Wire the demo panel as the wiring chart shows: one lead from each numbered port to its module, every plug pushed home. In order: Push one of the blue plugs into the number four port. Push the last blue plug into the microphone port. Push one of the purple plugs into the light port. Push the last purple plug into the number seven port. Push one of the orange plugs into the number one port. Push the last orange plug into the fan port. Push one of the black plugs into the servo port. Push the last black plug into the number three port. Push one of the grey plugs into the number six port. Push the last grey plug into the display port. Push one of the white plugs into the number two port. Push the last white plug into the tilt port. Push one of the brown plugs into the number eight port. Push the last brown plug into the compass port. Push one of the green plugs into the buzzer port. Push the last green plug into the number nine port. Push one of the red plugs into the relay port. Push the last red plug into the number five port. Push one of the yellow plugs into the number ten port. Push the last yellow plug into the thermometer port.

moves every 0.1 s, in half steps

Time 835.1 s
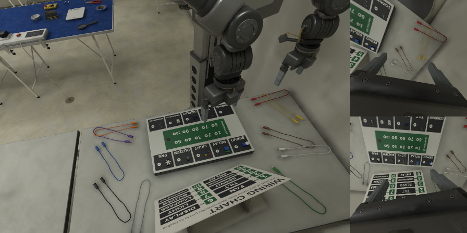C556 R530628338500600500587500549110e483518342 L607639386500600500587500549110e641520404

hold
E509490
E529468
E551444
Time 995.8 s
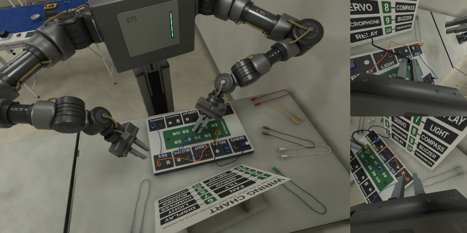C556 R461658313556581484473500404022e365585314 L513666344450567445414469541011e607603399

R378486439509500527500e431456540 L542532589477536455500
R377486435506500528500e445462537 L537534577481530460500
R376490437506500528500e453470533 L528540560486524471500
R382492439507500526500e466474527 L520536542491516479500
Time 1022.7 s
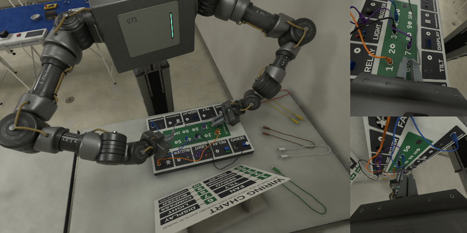C556 R486670337550564559424500565002e392604308 L535696369431572493490501599011e614612417

hold
hold
L500508500
L500502500
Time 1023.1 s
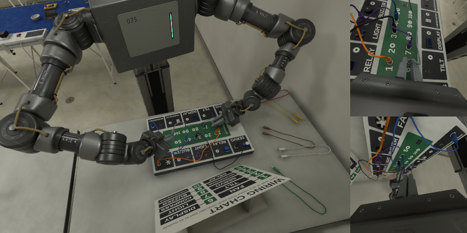C556 R486670337550564559424500565002e392605308 L535696368431572492490501599011e614613417

hold
hold
hold
hold
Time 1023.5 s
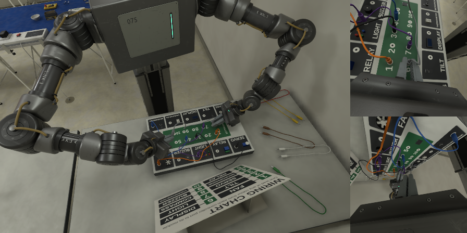C556 R486670337550564559424500565002e392605308 L535696368431572493490501599011e614612417

L500500500500500500500
hold
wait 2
L500500500500500500516
hold
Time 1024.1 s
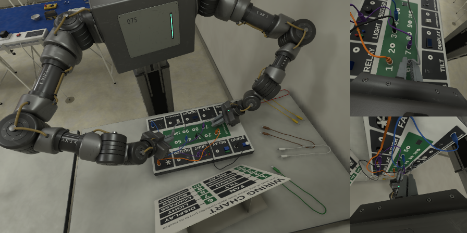C556 R486670337550564559424500565002e392604308 L535696368431572493490500599011e614612417

hold
hold
hold
hold
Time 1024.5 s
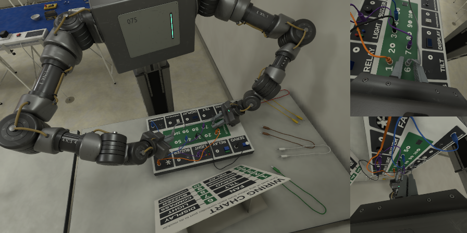C556 R486670337550564559424500565002e392604308 L535696368431572493490500599027e614612417

L502498501
L506494500
L514484501501500496500
L527468502502500490500
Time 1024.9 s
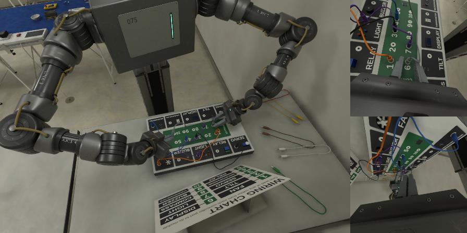C556 R486670337550564559424500565002e392604308 L537694369433574493490500599027e614611418

L540448503502500484500
L549426506501502477500
L549408506499502474500
L540396503497506480500
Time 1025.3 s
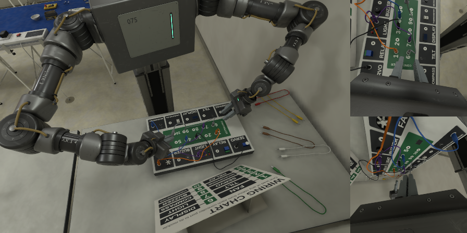C556 R486670337550564559424500565002e392605308 L547677370445583493491502600027e618599421

L523392496494510493500
L494400483487512510500
L464416467482514525500e504476501
L434436449478516534500
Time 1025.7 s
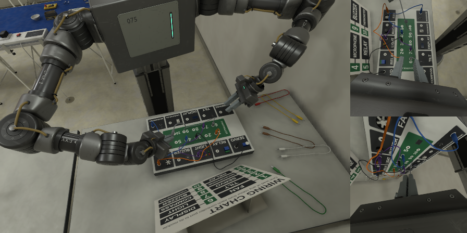C556 R486669337550564559424500565002e392604308 L544658365437577490499512599027e620589424

L411454435475516537500
L398472430472514539500
L390484429470512538500
L388494435469510535500
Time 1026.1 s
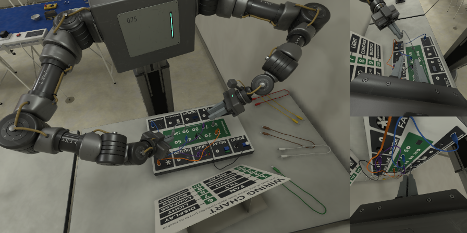C556 R486670337550564559424500565002e392604308 L522653350418555484503532595027e616597414

L390504442471506531500e462572442
L398518454472504528500e459574450
L413530464476502523500e460572461
L433538478482500519500
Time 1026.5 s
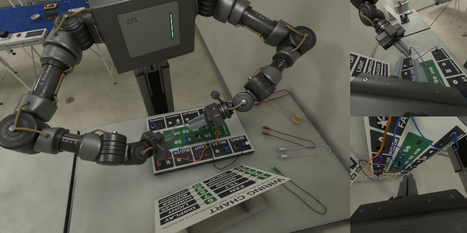C556 R486670337550564559424500565002e392605308 L503657341409536479499549587027e608612403

L455540489487500512500
L475534499
L489522502497498503500
L496512500
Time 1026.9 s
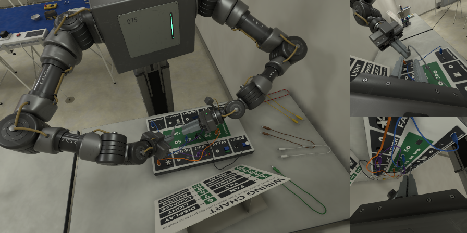C556 R486670337550564559424500565002e392605308 L498663341408531477497553585027e603620401

hold
hold
hold
L489500500506500496500
L479500498514500491500
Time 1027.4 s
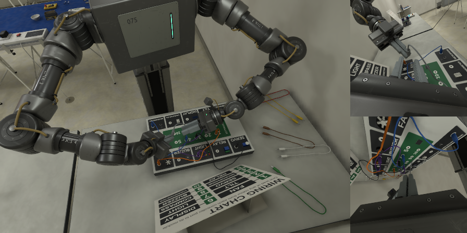C556 R486670337550564559424500565002e392605308 L497663341408532477497552586027e603620401

L465500495523500485500
L455500493527500480500
L459500495522500481500
L472500495516500487500
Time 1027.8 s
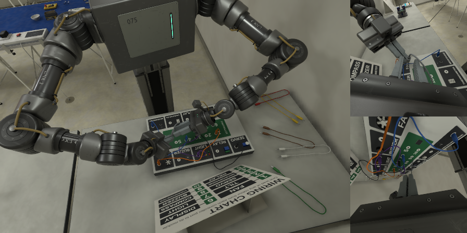C556 R486670337550564559424500565002e392605308 L489663339413546484502537593027e597616390

L487500499509500493500
hold
hold
L500500500500500500473
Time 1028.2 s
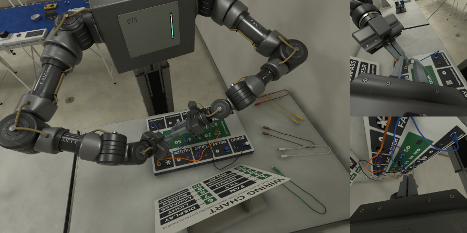C556 R486670337550564559424500565002e392605308 L487663339414550486503533594027e596614387

hold
L500500500
hold
hold
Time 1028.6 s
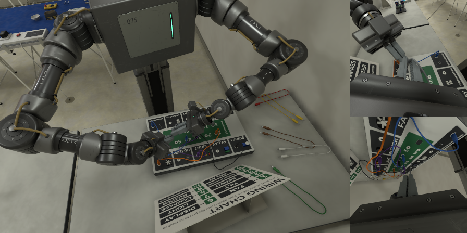C556 R486670337550564559424500565002e392605308 L487663339414550486503533594011e596614387

hold
hold
hold
hold
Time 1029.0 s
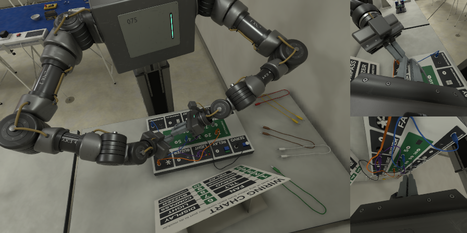C556 R486670337550564559424500565002e392605308 L487663339414550486503533594011e596614387

hold
R500500500500500500520
hold
hold
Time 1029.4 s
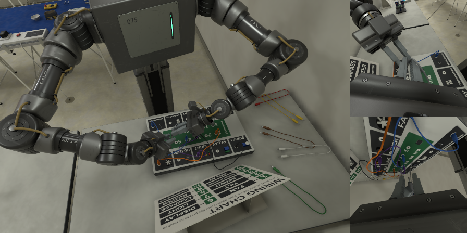C556 R486670337550564559424500565022e392605308 L488663339414550486503533594011e596614387

hold
R500498500
R497494497
R492490493
R478482481497504501500
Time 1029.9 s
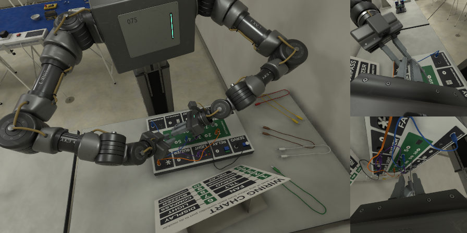C556 R486669336550564559424500565022e391604308 L488663339414550486503533594011e596614387

R459476467496508505500
R435470451490516509500 L505500510503502499500
R416466439486522514500 L515502523506506496500
R398466430484530519500 L533504543513510490500
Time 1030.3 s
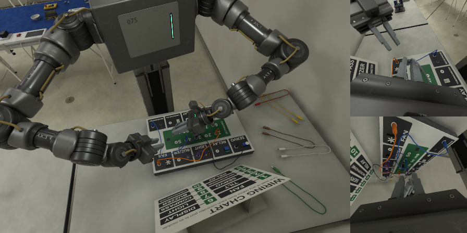C556 R473663326551571549431500573022e378597310 L489664341415551488505531595011e597613388

R389470427482534523500e409444529 L549506562518516486500
R383476426482536525500e412446532 L563510580521520478500
R383480426483536528500e426454536 L571516594523522475500
R382484424487538529500e438462534 L574526596521522474500
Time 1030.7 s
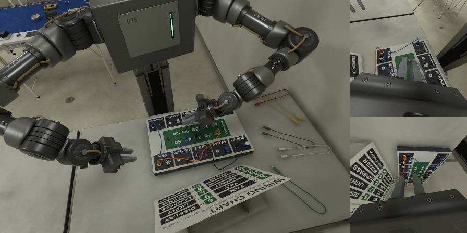C556 R449658311548584526452500588022e360586317 L501666357422563506520516597011e602605391

R382486422488538530500 L572532590518520475500
R393492428489534528500 L557538574514516480500
R404494437492530527500 L543540555508512484500
R428494453496524522500 L527536534504506489500
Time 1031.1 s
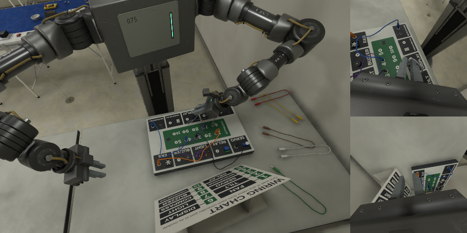C556 R426655296535593509476500597022e351581322 L513673373434572521532502595011e605601395

R451496466496516516500 L516528519
R476500484499508508500 L508516507
R491500495 L503506503500502500500
L500500500
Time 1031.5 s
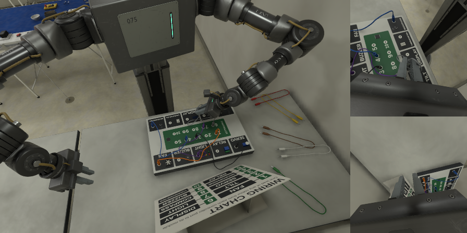C556 R420654292529596505483500599022e351580323 L515677375436573522534501594011e606602396

hold
hold
hold
L484502507
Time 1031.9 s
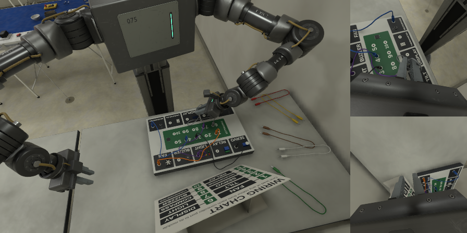C556 R420655292528596505483500599022e351580323 L515677375436573523534501594011e606602395

L467504513
L448510518
L441518520
L455532517
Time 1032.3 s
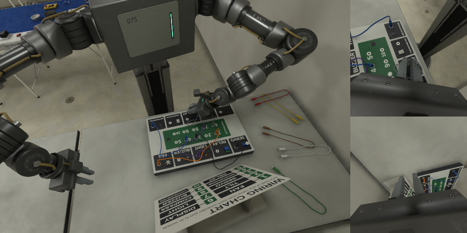C556 R420655292528596505483500599022e351580323 L505680379436573523534500594011e601607391

L477544510e481532488
L492552503e487530495
L499550502
L500540500500498500500
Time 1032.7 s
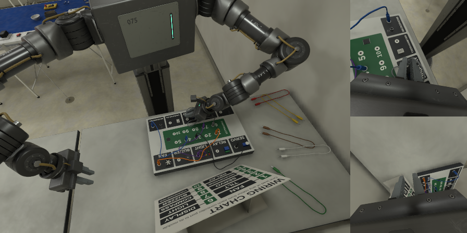C556 R420654292528596505483500599022e351580323 L503690380436573523534500594011e598613390

L500532500
L500526500
L500526500
L500524500
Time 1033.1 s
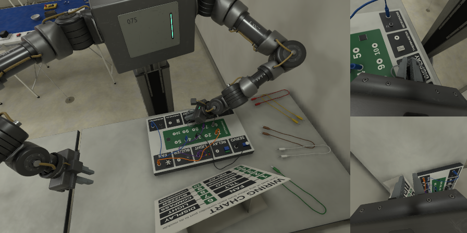C556 R420654292529596505483500599022e351580323 L503695379435573523534500594011e597617390

L500524500501500498500
hold
hold
L500510500
L500504500
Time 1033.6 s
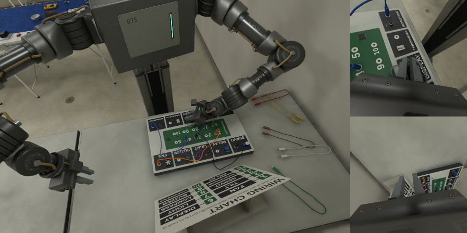C556 R420655292529596505483500599022e351580323 L503695379435572523534500594011e597618390

L500502500
hold
hold
L500500500500500500500
hold
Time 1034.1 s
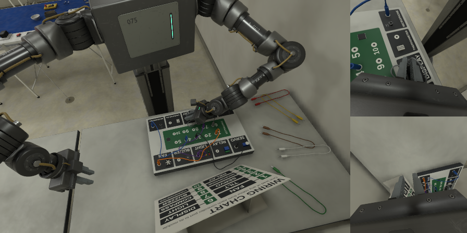C556 R420654292529596505483500599022e351580323 L503695379435573523534500594011e597617390

hold
hold
L500500500500500500516
hold
hold
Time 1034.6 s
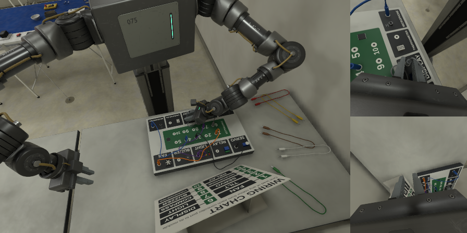C556 R420654292528596505483500599022e351580323 L503695379435573524534500594026e597617390

hold
hold
L504496500
L510490497
L520476493498500495500
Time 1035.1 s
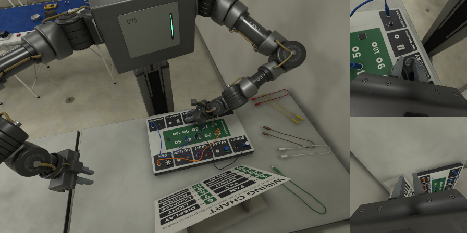C556 R420654292529596505483500599022e351580323 L504694379435573523534500594027e597617391

L532460489496500488500
L545440483493498480500
L555426481489496472497
L563422475489486468500
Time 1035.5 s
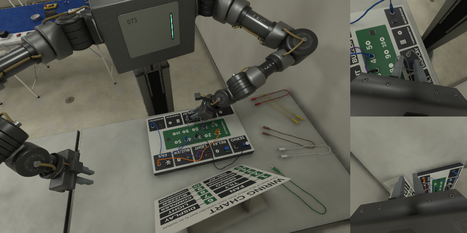C556 R420655292528596505483500599022e351580323 L513683376446582518532500595027e602604390

L567430472492476467495
L568450469496460473500
L566470468498448482500
L565488470500438489500e530476544
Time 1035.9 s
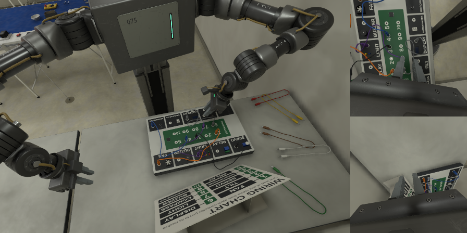C556 R419655292529596505483500599022e351580323 L526672369460591502506500600022e607591395

L563500471502432490500
L558506471502430490500
L557506471502430490500
L557506471503432493500
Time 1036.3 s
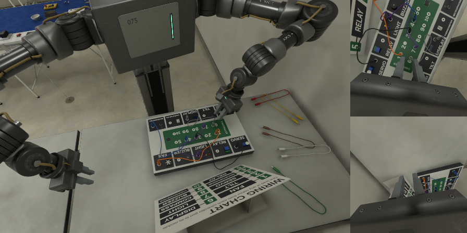C556 R420654292528596505483500599022e351580323 L539672363469594485457500590022e611589402

L559506469505430493500
L558508471505430493500e499492502
L558508471507430492500e497488490
L558508471507430494500e494488489
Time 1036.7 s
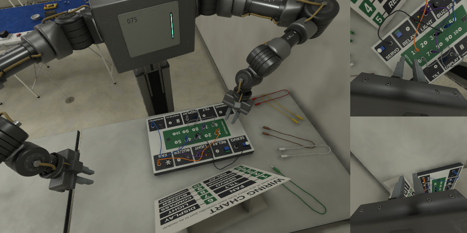C556 R420654292528596505483500599022e351580323 L551674357484596477418500558022e612587403

L558508471508432495500
L557508471508432497500
L558512471510430497500
L560514472509428499500
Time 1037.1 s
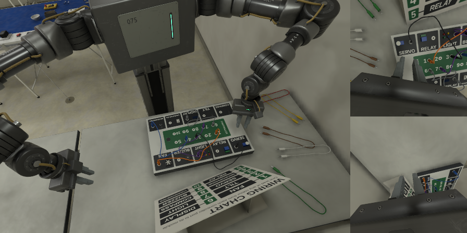C556 R420655292528596505483500599022e351580323 L564676351497598479401500510022e611586400

L558516471509430499500
L557520471509430499500
L557520471508432501500
L557520471507432503500e489504483
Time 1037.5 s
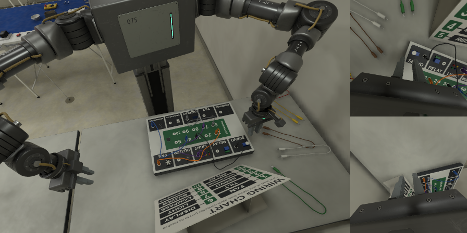C556 R420655292528596505483500599022e351580323 L576680345506599486408500460022e608588397

L558518471507430503500
L561518470507430505500
L558520471506430507500
L558520471504430506500
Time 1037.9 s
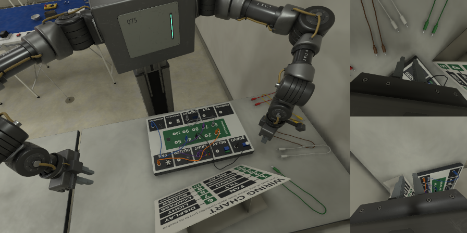C556 R420654292529596505483500599022e351580323 L588684339506600495439500421022e606591393

L559520469504430506500
L558524471502434507500
L556530472502438507500
L547534478500446504500
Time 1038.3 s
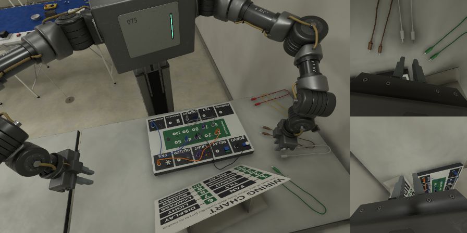C556 R420654292528596505483500599022e351580323 L600689333502600500484500401022e602596388

L538536480500458504500
L527532487499472502500
L516526491499484502500
L508514495498492499500
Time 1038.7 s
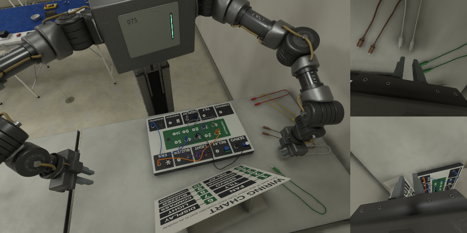C556 R420655292528596505483500599022e351580323 L606696329499600501507501400022e597602384

hold
L502500501
L501500503500500500500
hold
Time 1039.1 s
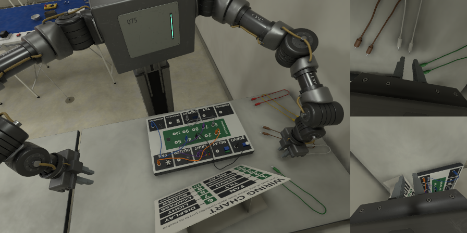C556 R420654292528596505483500599022e351580323 L607697329500600500508500400022e597602384

hold
L500514500
L499528497
L499540497
